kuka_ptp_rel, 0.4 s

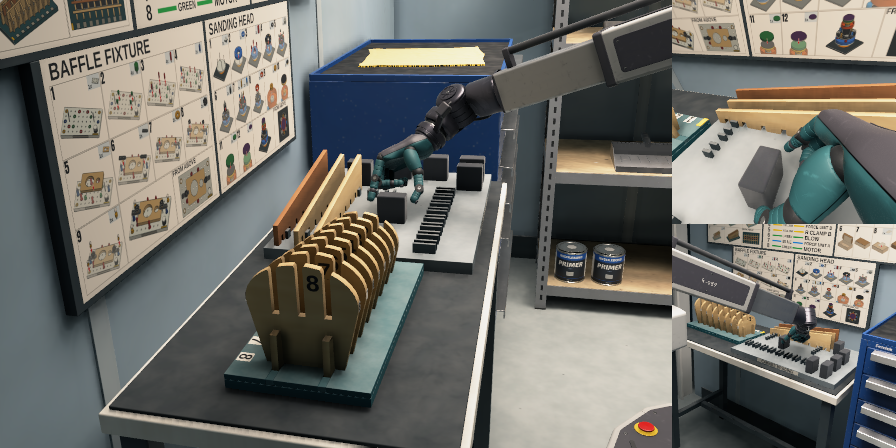R joints 22 69 174 56 -52 -32, 734 -105 66, 4 64 -77, 99 -10 -3, 43, tips 15 5 122, 15 90 122, 6 36 87, -9 32 79, -18 32 70. Torso joints 687. Base. Camera 625 1204 518, 16 -92 -36, -99 -15 -4

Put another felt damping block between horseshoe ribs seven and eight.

PTP_REL {A1 -2.71, A2 3.97, A3 -23.1, A4 -14.46, A5 4.29, A6 5.78}
GRIP(44.4)
